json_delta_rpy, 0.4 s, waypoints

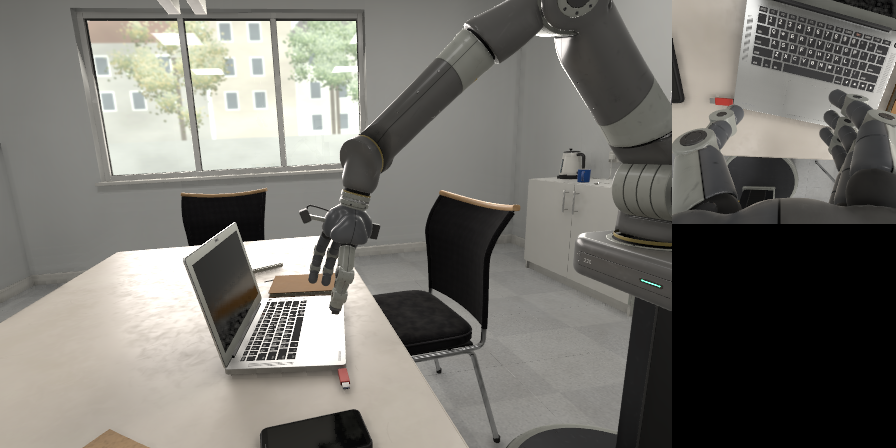R 668 -130 841, 29 -1 -96, 1 -100 1, 112, tips 0 -68 177, 30 67 179, 0 67 179, -30 67 179. Camera 750 570 1120, -13 -97 -20, -99 15 -5

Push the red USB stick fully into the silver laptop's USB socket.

{"arm": {"position": {"x": 39.9, "y": -52.1, "z": -59.4}, "rotation": {"roll": -3.0, "pitch": -0.8, "yaw": -10.6}, "grip": 0.78, "thumb": {"thumb_x": 0.0, "thumb_y": -4.0, "thumb_z": -1.0}, "index": {"index_x": 0.0, "index_y": 3.0, "index_z": -1.0}, "middle": {"middle_x": 0.0, "middle_y": 3.0, "middle_z": -1.0}, "ring": {"ring_x": 0.0, "ring_y": 3.0, "ring_z": -1.0}}}
